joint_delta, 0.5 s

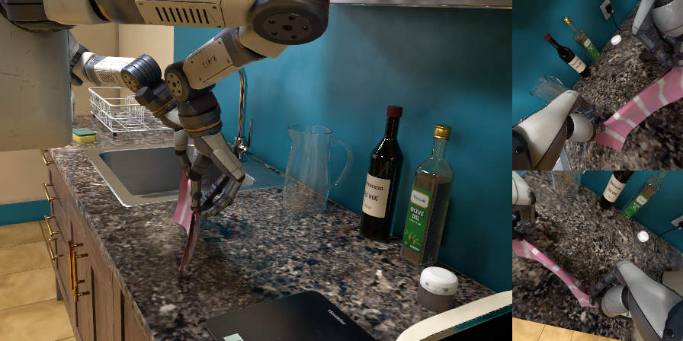R joints 95 41 -126 135 -129 69 -63, 297 -101 155, -33 11 -94, 92 -18 -34, 0, tips 15 36 124, 21 48 125, 4 45 124, -13 47 122, -27 49 110. L joints 37 50 -70 133 22 -71 54, 352 75 152, 0 -1 -100, -91 42 -1, 0, tips 15 -41 124, 22 -51 126, 5 -50 126, -12 -47 122, -27 -49 110. Torso joints 792. Camera -14 -786 466, 49 82 -31, 87 -49 7

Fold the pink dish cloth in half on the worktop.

R498500498499497499500500t505538479i497478488m501491494r500500500l500500500 L500499500498501500499500t506459476i496524488m500512493r500499500l500500500
